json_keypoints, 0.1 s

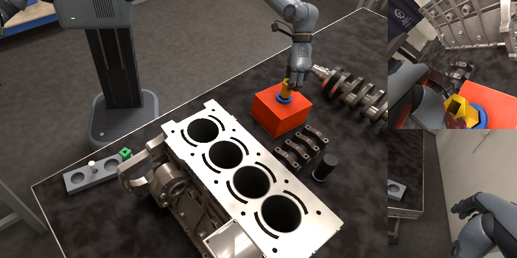R 542 -251 947, 0 0 -100, 100 0 0, 96, tips 17 -13 122, 29 106 123, 6 107 125, -18 107 121. L 477 704 891, 1 1 -100, -100 9 -1, 38, tips 17 -19 123, 26 -74 125, 6 -74 125, -14 -43 56. Camera 1214 274 1568, -63 8 -77, 10 100 3
{"right": {"points": [542.3, -250.6, 1067.3, 484.3, -250.7, 947.3, 600.3, -250.6, 947.2], "thumb": [16.8, -12.7, 121.9], "index": [29.1, 106.0, 123.5], "middle": [5.6, 107.0, 124.6], "ring": [-18.0, 106.8, 121.1]}, "left": {"points": [476.2, 702.7, 1011.1, 448.2, 706.9, 890.9, 506.1, 701.6, 891.3], "thumb": [17.3, -19.2, 123.4], "index": [26.0, -74.1, 124.6], "middle": [5.6, -73.6, 124.5], "ring": [-13.6, -43.0, 56.5]}}

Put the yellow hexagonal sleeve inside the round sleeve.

{"right": {"points": [542.5, -250.8, 1067.1, 484.5, -250.8, 947.1, 600.5, -250.7, 947.1]}, "left": {"points": [475.8, 702.1, 1006.9, 455.2, 705.5, 886.7, 498.2, 701.6, 887.0], "thumb": [20.3, -46.3, 116.3], "index": [25.0, -60.4, 121.7], "middle": [5.6, -60.8, 120.5], "ring": [-13.5, -43.1, 56.5]}}
